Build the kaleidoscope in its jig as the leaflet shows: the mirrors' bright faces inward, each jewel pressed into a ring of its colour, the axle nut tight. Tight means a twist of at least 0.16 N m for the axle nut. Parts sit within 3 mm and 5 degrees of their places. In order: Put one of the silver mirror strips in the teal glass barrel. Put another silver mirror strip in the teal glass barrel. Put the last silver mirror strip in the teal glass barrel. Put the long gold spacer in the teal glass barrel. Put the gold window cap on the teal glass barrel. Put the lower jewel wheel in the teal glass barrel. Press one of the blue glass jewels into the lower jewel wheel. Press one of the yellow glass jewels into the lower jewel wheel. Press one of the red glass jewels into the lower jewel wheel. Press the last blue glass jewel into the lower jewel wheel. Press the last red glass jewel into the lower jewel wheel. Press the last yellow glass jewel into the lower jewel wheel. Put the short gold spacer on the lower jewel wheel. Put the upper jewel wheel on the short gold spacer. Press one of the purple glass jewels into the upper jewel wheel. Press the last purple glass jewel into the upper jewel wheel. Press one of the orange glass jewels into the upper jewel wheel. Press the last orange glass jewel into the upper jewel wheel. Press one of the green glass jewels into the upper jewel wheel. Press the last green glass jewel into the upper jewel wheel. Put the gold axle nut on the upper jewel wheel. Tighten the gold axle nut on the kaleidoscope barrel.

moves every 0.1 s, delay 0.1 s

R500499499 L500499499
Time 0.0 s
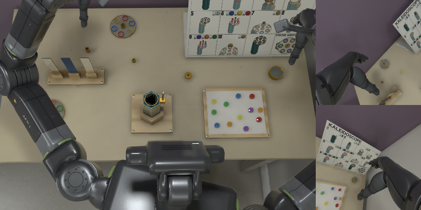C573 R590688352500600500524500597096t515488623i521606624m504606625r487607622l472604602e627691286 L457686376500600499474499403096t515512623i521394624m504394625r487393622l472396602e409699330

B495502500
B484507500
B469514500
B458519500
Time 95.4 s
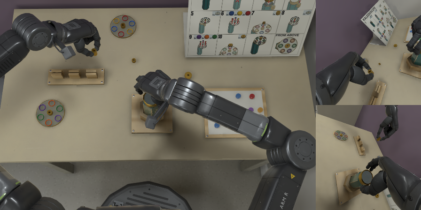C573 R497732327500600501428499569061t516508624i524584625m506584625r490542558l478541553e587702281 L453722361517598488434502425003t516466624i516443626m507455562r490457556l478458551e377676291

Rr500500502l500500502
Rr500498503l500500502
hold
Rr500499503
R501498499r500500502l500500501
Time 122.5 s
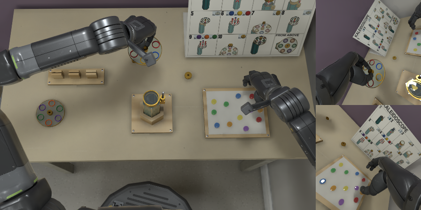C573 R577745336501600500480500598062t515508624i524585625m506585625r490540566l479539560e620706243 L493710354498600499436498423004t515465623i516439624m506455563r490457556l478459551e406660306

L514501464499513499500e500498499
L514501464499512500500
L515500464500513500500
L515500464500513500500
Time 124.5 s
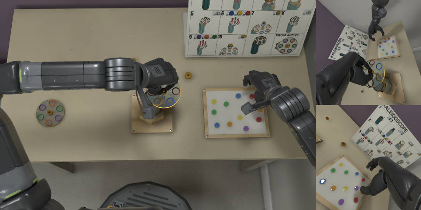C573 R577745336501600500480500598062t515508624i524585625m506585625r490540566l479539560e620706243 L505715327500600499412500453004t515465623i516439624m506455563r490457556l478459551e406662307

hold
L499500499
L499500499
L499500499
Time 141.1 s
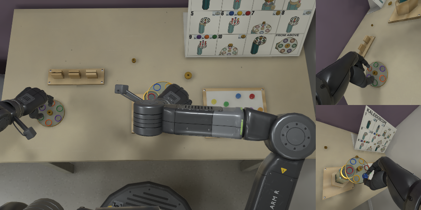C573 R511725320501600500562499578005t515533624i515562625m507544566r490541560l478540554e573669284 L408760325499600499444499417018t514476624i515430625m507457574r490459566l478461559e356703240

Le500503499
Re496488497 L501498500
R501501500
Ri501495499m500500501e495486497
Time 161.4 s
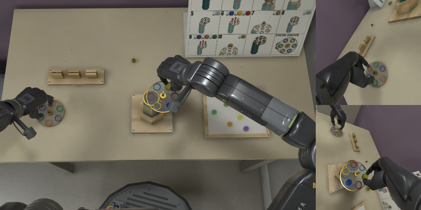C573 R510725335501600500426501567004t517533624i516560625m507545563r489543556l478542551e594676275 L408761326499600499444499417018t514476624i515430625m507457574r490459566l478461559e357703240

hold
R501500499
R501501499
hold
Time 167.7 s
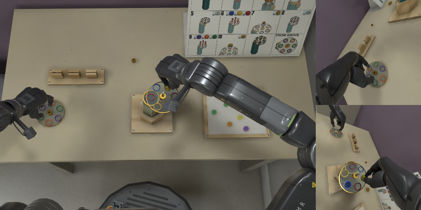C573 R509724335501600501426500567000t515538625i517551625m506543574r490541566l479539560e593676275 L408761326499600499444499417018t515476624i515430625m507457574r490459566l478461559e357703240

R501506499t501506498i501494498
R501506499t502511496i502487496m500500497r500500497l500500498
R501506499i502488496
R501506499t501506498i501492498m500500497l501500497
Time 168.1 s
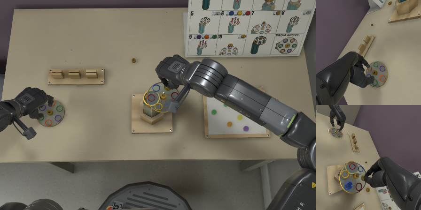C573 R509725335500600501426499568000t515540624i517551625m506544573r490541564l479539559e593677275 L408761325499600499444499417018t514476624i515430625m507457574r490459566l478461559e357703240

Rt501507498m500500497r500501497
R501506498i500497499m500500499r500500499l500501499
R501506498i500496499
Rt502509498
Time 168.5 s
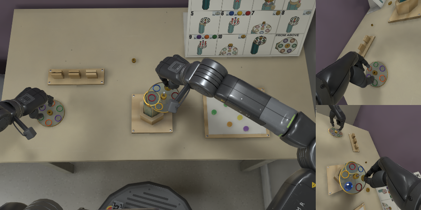C573 R509725335500600501426499568000t514539624i517549625m506544570r490541562l479539556e593677275 L408761325499600499444499417018t514476624i515430625m507457574r490459566l478461559e357703240

Rt502512497i502492497
Rt502510498m500500499r500500499l500500499
R501507499
R501508499
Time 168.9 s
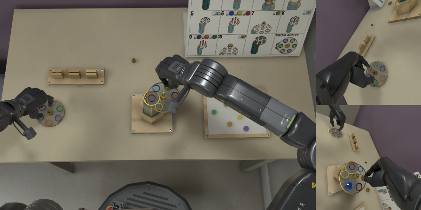C573 R509725335500600502426499568000t514540625i518551625m506544570r490541562l478540556e593677275 L408761325499600499444499417018t514476624i515430625m507457574r490459566l478461559e357703240

R501509498
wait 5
R501510498
hold
hold
R501502499499500500500
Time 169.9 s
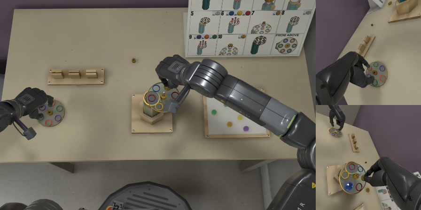C573 R509725335500600502426499568000t514540625i518551626m506544569r490541561l478540555e593677275 L408761325499600499444499417018t514476624i515430625m507457574r490459566l478461559e357703240

R502502498
R502499498499500499500t501508497i500492497
R502494497
R502491498t501509497
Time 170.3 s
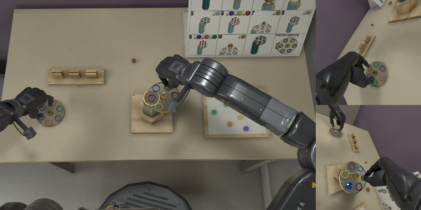C573 R509724335500600501426500568000t514541625i518551626m506544569r490541561l478540555e594677275 L408761326499600499444499417018t514476624i515430625m507457574r490459566l478461559e357703240

R501492499t502510497i502490497m500500499r500501499
Rt502511496i502489496m500500498l500501499
Rt502512496i502488496r500501498
R501499499t501503500i499499500m500501500r501500500
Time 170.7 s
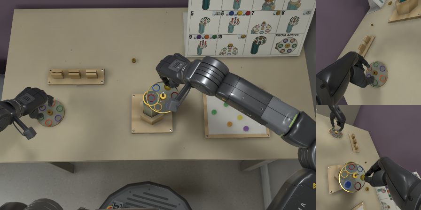C573 R510722335501600501426500568000t514541625i518550625m506544568r490541560l478540555e593675275 L408761326499600499444499417018t515476624i515430625m507457574r490459566l478461559e357703240

Rt501503499i499501500m500500503r500499503l501499502
Rt502513496i501490496r500499503
Rt503517494i503484494m500500499r499500500l501500500
Rt503519492i503481492m500500497r500500497l500501498
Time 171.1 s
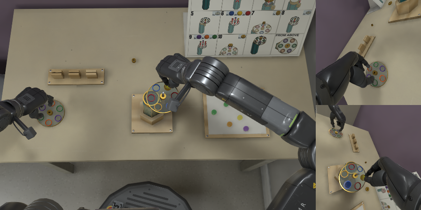C573 R510722335501600501426500568000t514541625i517552626m506544570r490541562l479539556e594675275 L408761326499600499444499417018t515476624i515430625m507457574r490459566l478461559e357703240

R500503499t503517493
R500507498t501507498i495494498m500500497r500501497l500501498
R499510498t503509497i498491496m500500499r500501499
R499509498t504515495i501485494r500501499
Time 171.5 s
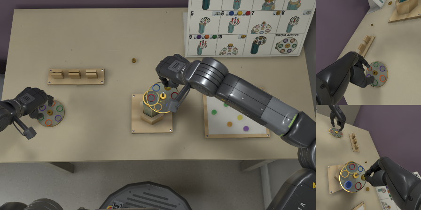C573 R509724334501600501426500568000t512542624i518551626m506544566r490541559l478541554e594676275 L408761326499600499444499417018t514476624i515430625m507457574r490459566l478461559e357703240

R500508499t505517494i503484493m500501499r500501499l500500499
R501508498t504512496i502485494
Rt504508497i502490496m500501500
Rm500499502r500499501l501499501
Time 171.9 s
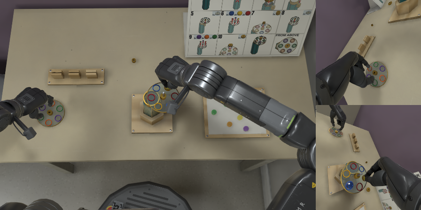C573 R509725334501600502426499568000t511542624i517550625m506545565r490542558l478541553e594677275 L408761325499600499444499417018t514476624i515430625m507457574r490459566l478461559e357703240

R501506499r500499502l501499502
Rm500499502
R501506498t504509498r500500502l500500502
Rm500500501
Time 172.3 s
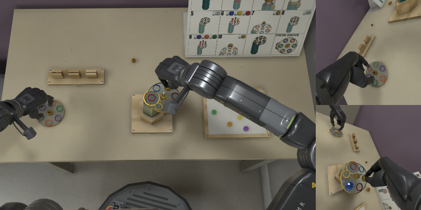C573 R509725335501600502426499568000t511541624i517550625m506544567r490541560l479540554e594677275 L408761325499600499444499417018t515476624i515430625m507457574r490459566l478461559e357703240

Rm500500501
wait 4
R501494499t504506498i501492497m500500501
R502489498t504497500i500502500m500500503r500500502l500500502
R509483497500503500500t504488500i498514501m500500505l500498503
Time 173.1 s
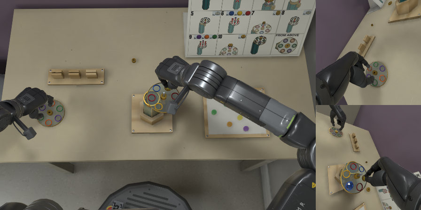C573 R509725334501600501426500568000t511542624i517550625m506544569r490542561l479540555e593677275 L408761325499600499444499417018t515476624i515430625m507457574r490459566l478461559e357703240

R519483495500507500500t503485500i498520501m500500505l500499504
R530488494500511501500i498514500r500500502
R538496493500514501500r500500502
R541502492500515500500
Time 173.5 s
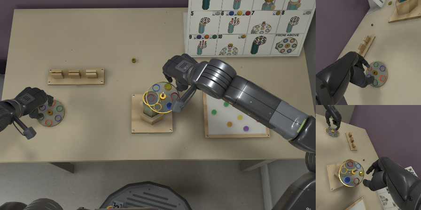C573 R516719333501600501433500574012t515528625i515567626m507544574r490541563l478539559e598674271 L408761326499600499444499417018t514476624i515430625m507457574r490459566l478461559e357703240

R541505491500515500500i500501500r500499501
R539509492500512500500r500499501e521501476
R539512493500508499500 Le500500500
R538515493500506499500
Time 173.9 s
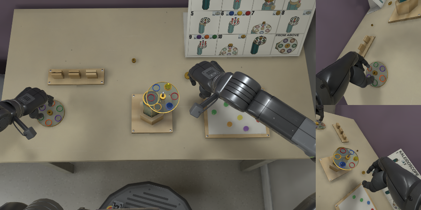C573 R533721330500600501449499586015t515526625i515568626m507544575r490541565l478539560e608674260 L408761325499600499444499417018t514476624i515430625m507457574r490459566l478461559e357704240

R537517493500505500500r500500501
R537521493499505500500
R538519493500505500500
R537519493500506500500
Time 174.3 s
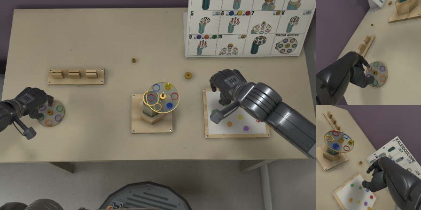C573 R548728328501600501456500590015t515526625i515568626m507544575r490540566l478539560e616679251 L408761325499600499444499417018t515476624i515430625m507457574r490459566l478461559e357703240

R537520493500506500500
R537520493500505500500
R537520493500505500500
R537520493500505500500
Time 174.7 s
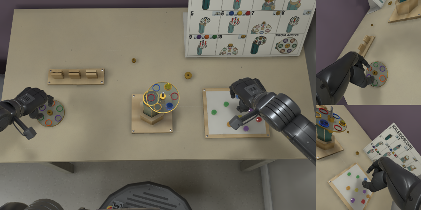C573 R563737326501600501464500593015t515525625i515568626m507544575r490540566l478539560e622684241 L408761325499600499444499417018t514476624i515430625m507457574r490459566l478461559e357703240

R537520493500506500500
R536520494500506500500
R535521494500505500500e505505482
R530524494500504500500
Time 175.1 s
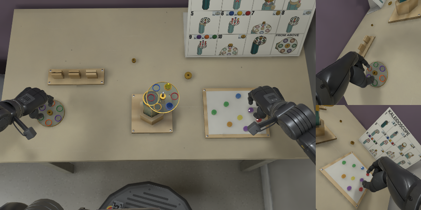C573 R579745323501600501471500596015t515525625i515568626m507544575r490540566l478539560e625689232 L408761325499600499444499417018t514476624i515430625m507457574r490459566l478461559e357703240

R525526496500504500500
R515527497
R508526499
R502522500
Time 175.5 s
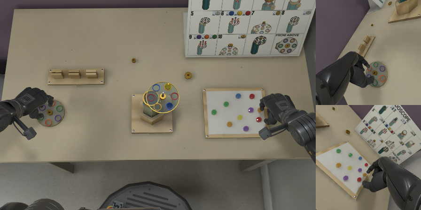C573 R589756322500600500476500597015t515525625i515568626m507544575r490540566l478539560e626691227 L408760325499600499444499417018t514476624i515430625m507457574r490459566l478461559e357704240

R500516500
R499508500
hold
hold
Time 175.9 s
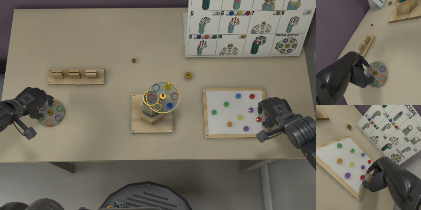C573 R589763322501600500476500597015t515525625i515568626m507544575r490540566l478539560e626694228 L408761325499600499444499417018t514476624i515430625m507457574r490459566l478461559e357704240

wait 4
R501500501
hold
hold
hold
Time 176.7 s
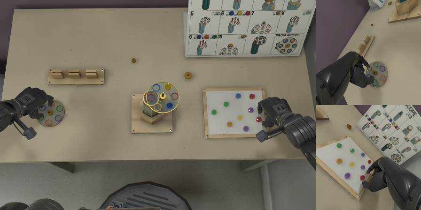C573 R589763322501600500476500597015t515525625i515568626m507544575r490540566l478539560e626694229 L408761325499600499444499417018t515476624i515430625m507457574r490459566l478461559e357704240

R499500500
R499503499
R499505499
R499506500
R499505500
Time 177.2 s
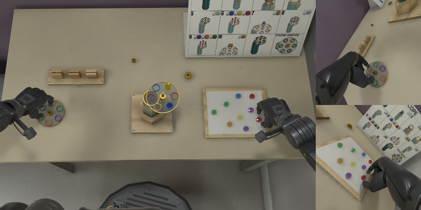C573 R589765322501600500476500597015t515525625i515568626m507544575r490540566l478539560e626694229 L408761325499600499444499417018t514476624i515430625m507457574r490459566l478461559e357704240

R500505500
R500505500
R500504500
hold
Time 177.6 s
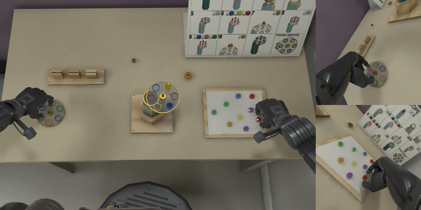C573 R589767322501600500476500597015t515525625i515568626m507544575r490540566l478539560e626695229 L408761325499600499444499417018t514476624i515430625m507457574r490459566l478461559e357704240

R501501500
hold
R500501500
R500501500
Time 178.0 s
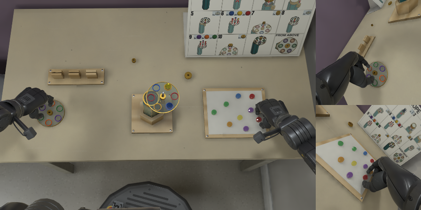C573 R589768322501600500476500597015t515525625i515568626m507544575r490540566l478539560e626695230 L408761325499600499444499417018t514476624i515430625m507457574r490459566l478461559e357704240

R500501500
R500501500
R500501500
R501501500
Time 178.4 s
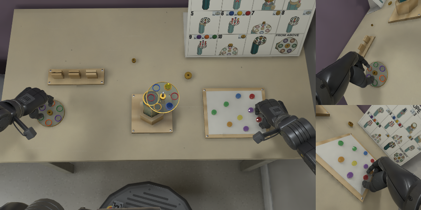C573 R589768322501600500476500597015t515525625i515568625m507544575r490540566l478539560e626696230 L408761325499600499444499417018t514476624i515430625m507457574r490459566l478461559e357704240

R500500500
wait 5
Rt500501500i499500500
R501499499t500506500i500495500
hold
Rt500505500i501494500
Rt500505500i501494500
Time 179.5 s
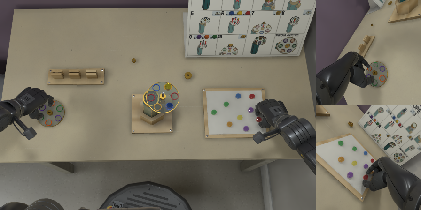C573 R589768322501600500476500597009t515530625i515564626m507544574r490540566l478539560e626696230 L408761325499600499444499417018t514476624i515430625m507457574r490459566l478461559e357704240

Rt500505500i501495500
Rt500501499i500498499
Rt501506498i501493498m500500499r500500499l501500499
Rt501512496i502488496m500500497r500500497l501500497
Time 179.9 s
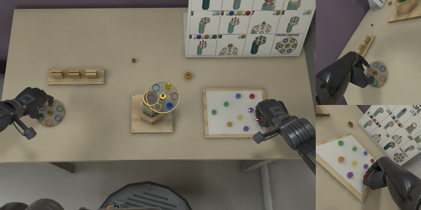C573 R589768322501600500476500597006t515532625i516561626m507544574r490540566l478539560e626696230 L408761325499600499444499417018t515476624i515430625m507457574r490459566l478461559e357704240

Rt501515495i502486495
R500500500m500500497r500500497
Rt502515495i502486495m500500497r500500497l500500497
Rm500500497
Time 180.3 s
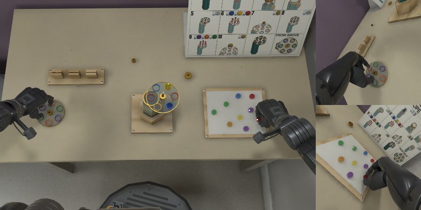C573 R589768322501600500476500597004t515533624i516560625m507544572r490540563l479539557e626696230 L408761325499600499444499417018t514476624i515430625m507457574r490459566l478461559e357704240

Rm500500497r500500497
Rm500500497r500500497l501501498
hold
Rm500500497r500501497l500501498
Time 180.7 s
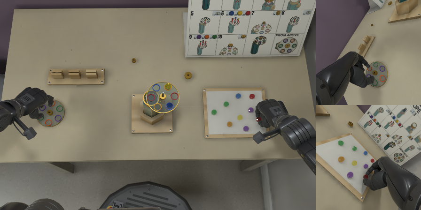C573 R589768322501600500476500597004t515533624i516560625m507544567r490540559l479540554e626696230 L408761325499600499444499417018t514476624i515430625m507457574r490459566l478461559e357704240

hold
Rm500500497l500501499
hold
R500497500m500501498r499501499l500501499
R500493500
R501488500
